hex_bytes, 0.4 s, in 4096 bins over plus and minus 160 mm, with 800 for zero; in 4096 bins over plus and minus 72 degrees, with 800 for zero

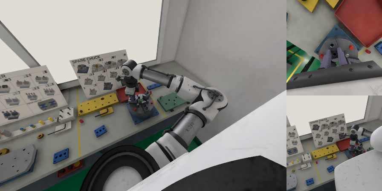R -67 483 404, 0 100 0, 18 0 98, 21. Base. Head -26 49. Camera 1459, 0 75 66, 100 0 0

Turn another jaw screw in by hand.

7F57E07FB8037FF622CF2800800800800800
